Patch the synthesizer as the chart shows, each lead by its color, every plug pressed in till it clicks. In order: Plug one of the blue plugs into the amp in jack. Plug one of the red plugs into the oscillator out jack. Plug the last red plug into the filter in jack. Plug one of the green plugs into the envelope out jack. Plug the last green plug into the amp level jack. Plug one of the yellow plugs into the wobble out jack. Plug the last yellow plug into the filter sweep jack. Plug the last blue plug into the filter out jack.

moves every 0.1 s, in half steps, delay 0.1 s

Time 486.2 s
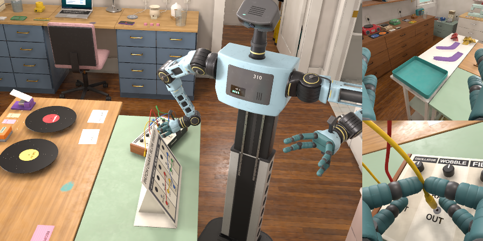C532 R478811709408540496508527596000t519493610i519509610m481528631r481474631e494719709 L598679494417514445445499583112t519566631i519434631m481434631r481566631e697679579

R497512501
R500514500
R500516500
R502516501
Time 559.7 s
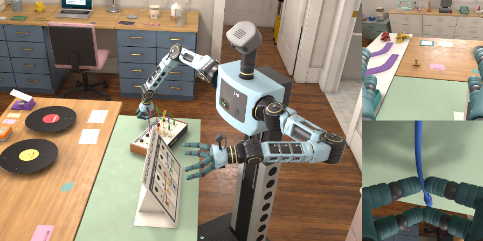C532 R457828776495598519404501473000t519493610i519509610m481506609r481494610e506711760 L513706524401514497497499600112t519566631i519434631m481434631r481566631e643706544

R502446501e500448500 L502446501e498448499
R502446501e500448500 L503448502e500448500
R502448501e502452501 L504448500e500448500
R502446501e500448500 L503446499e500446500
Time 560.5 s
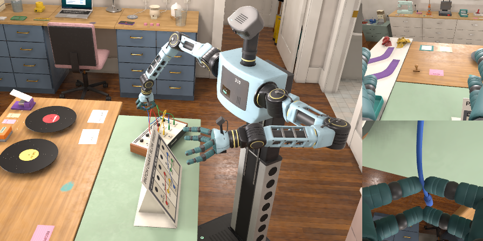C532 R457812776495598519404501473000t519493610i519509610m481506609r481494610e507696760 L513690524401514497497499600112t519566631i519434631m481434631r481566631e643690544

R502450501e502452501 L503450502e500450500
R502450501e502452501 L504450500e500450500
R503452499e503456502 L503454499e500450500
R503460499e512470507 L503462499e500450500
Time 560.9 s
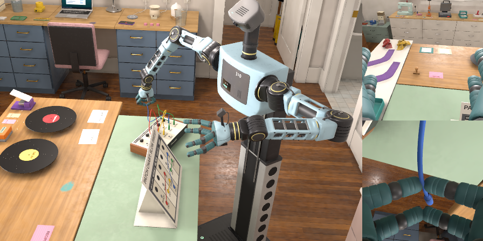C532 R457804776495598519404501473000t519493610i519509610m481506609r481494610e507688760 L513682524401514497497499600112t519566631i519434631m481434631r481566631e643683544

hold
hold
hold
hold
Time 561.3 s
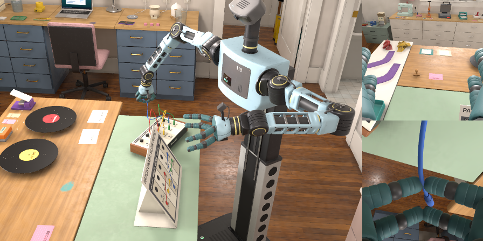C532 R457801776496598519404501473000t519493610i519509610m481506609r481494610e508687761 L513679524401514497497499600112t519566631i519434631m481434631r481566631e643679544

hold
R503494499498494499500
R504488497497486498500
R506482494492474498500
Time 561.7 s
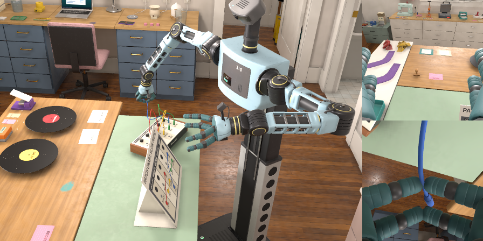C532 R457800776496598519404501471000t519493610i519509610m481506609r481494610e508685761 L513679524401514497497499600112t519566631i519434631m481434631r481566631e643679544

R507476492490466497500
R508472490489460496500
R508468490490458494500
R508468490490456494500
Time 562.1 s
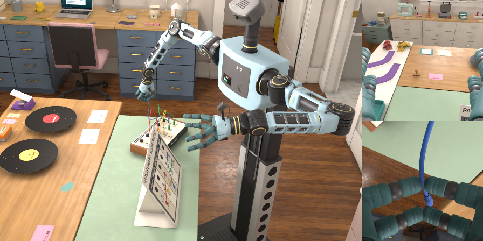C532 R458797775494599513412501453000t519493610i519509610m481506609r481494610e505679759 L513679524401514497497499600112t519566631i519434631m481434631r481566631e643678544

R509468489490456494500t500505496i500493495m500494496r500506496
R511470488490454492500t500506496i500492495
R510472485492454493500i500491494m500493495r500507495
R512474486493454492500t500507495i500490493m500492494r500508494
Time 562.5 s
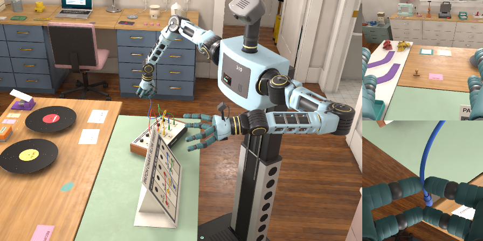C532 R459793773495600507426501433000t519493610i519509610m481506609r481494610e506674759 L513679524401514497497499600112t519566631i519434631m481434631r481566631e643678544

R513474484493456492500m500491494r500509494
R514476483493456492500m500492494r500508494
R515476481495454493500
R515476481495454493500t500506496i500492495m500494496r500506496
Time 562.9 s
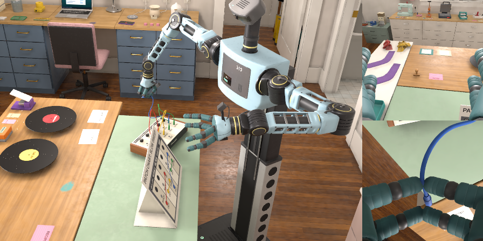C532 R461789770498600503443501418000t519493610i519509610m481505609r481495609e507671759 L513679524401514497497499600112t519566631i519434631m481434631r481566631e643679544

R516478479495454493500i500491494m500493495r500507495
R518480480497454494500t500505497i500494496m500495497r500505497
R518482480497454494500e502480497
R519482478497454494500
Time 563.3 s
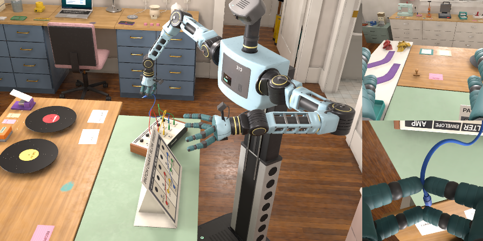C532 R463786767501600501465501406000t519493611i519509610m481506610r481494610e508668759 L513679524401514497497499600112t519566631i519434631m481434631r481566631e643678544

R520484477498454492500i500493496
R522484478499454493500
R522484478499454493500
R524486477498454495500
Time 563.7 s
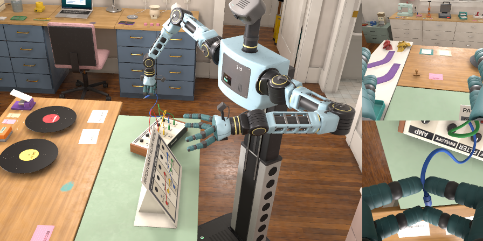C532 R466784763505600501489502401000t519493611i519509610m481506610r481494610e508665758 L513679524401514497497499600112t519566631i519434631m481434631r481566631e643678544

R524486477498456495500
R525488475501454494500
R525488475501454494500
R525488475501454494500
